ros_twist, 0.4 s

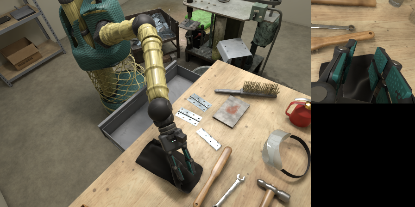R 495 -1234 983, 27 -73 -62, -94 -35 0, 34. Camera 469 -1481 1673, -7 63 -77, 99 -4 -13

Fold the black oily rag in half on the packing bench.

twist: {linear: {x: 0.010, y: 0.004, z: -0.036}, angular: {x: 0.00, y: -0.01, z: 0.09}}
gripper: {position: 0.034}
